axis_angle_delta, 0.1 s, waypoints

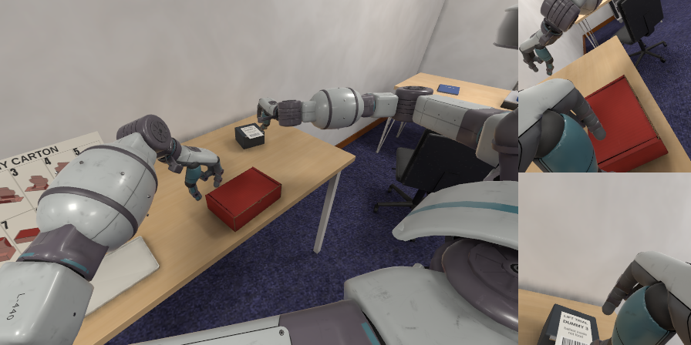R 906 -155 996, 52 -9 -85, 78 -36 52, 23, tips 22 28 153, 22 88 154, 8 54 93. L 661 247 996, 0 -1 -100, -20 98 -1, 31, tips 21 -23 153, 22 -93 155, 9 -54 93. Base. Camera 144 453 1480, 62 -48 -62, -62 -78 -1

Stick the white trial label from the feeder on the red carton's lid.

right position: 0.2 0.0 -1.6; gripper: 2.3; thumb: 0.0 0.0 -0.1; index: 0.0 0.0 0.0; middle: 0.0 0.0 0.0
left position: -0.1 0.0 0.0; rotation: 0.51 0.74 -0.44 0.7; gripper: 3.1; thumb: 0.0 0.0 0.0; index: 0.0 0.0 0.0; middle: -0.1 0.0 0.0
base: 0.0 0.0 0.0
